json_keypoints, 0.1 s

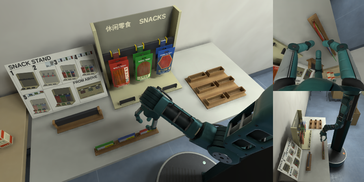R 357 -148 89, 23 10 -97, 49 85 21, 27, tips 0 -22 153, 19 11 153, -19 11 152. Base. Camera 329 202 765, 11 -61 -79, -99 -14 -3
{"arm": {"points": [329.4, -160.4, 205.1, 345.7, -168.1, 84.1, 369.0, -128.0, 94.0], "thumb": [0.0, -21.9, 152.7], "index": [18.8, 10.8, 152.5], "middle": [-19.5, 11.2, 152.2]}, "base": [0.0, 0.0, 0.000]}

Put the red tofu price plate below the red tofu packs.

{"arm": {"points": [323.1, -153.6, 198.0, 338.4, -159.2, 76.8, 361.9, -119.2, 87.3], "thumb": [0.0, -22.4, 152.0], "index": [18.6, 11.4, 152.5], "middle": [-19.5, 11.4, 152.1]}, "base": [-0.1, 0.0, 0.000]}
